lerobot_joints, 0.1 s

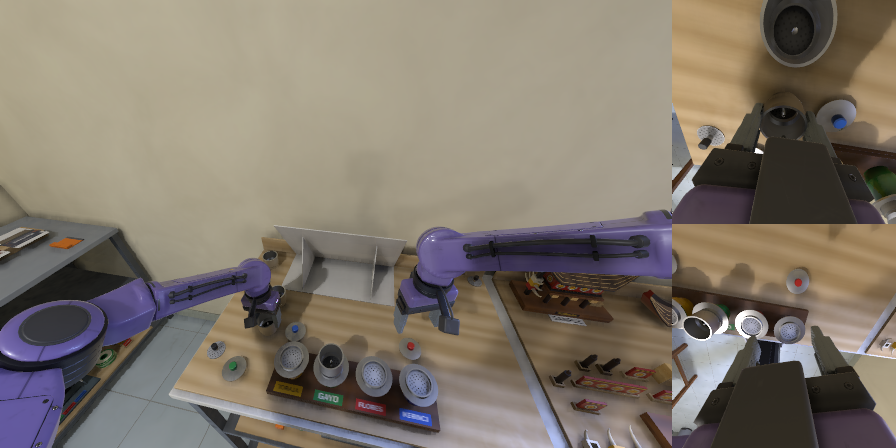R joints 164 41 18 129 -34 -70 63, 391 -242 245, 0 0 -100, 0 -100 0, 74. L joints 96 19 56 71 -52 -72 47, 580 121 55, 1 0 -100, -34 -94 0, 58. Torso joints 764. Base. Camera 136 -16 717, 80 -14 -58, -18 -98 0
{"right_j1.pos": 164.1, "right_j2.pos": 40.9, "right_j3.pos": 18.0, "right_j4.pos": 128.9, "right_j5.pos": -33.5, "right_j6.pos": -69.9, "right_j7.pos": 62.8, "right_grip.pos": 78, "left_j1.pos": 96.2, "left_j2.pos": 19.0, "left_j3.pos": 55.6, "left_j4.pos": 71.4, "left_j5.pos": -52.5, "left_j6.pos": -72.4, "left_j7.pos": 46.5, "left_grip.pos": 61, "t1.pos": 763.9, "forward.pos": 0.0, "left.pos": 0.0, "turn_left.pos": 0.0}

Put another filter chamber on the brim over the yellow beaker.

{"right_j1.pos": 164.0, "right_j2.pos": 40.9, "right_j3.pos": 18.0, "right_j4.pos": 128.8, "right_j5.pos": -33.5, "right_j6.pos": -69.9, "right_j7.pos": 62.8, "right_grip.pos": 78, "left_j1.pos": 96.0, "left_j2.pos": 18.9, "left_j3.pos": 55.5, "left_j4.pos": 71.2, "left_j5.pos": -52.5, "left_j6.pos": -72.2, "left_j7.pos": 46.8, "left_grip.pos": 48, "t1.pos": 763.6, "forward.pos": 0.0, "left.pos": 0.0, "turn_left.pos": 0.0}
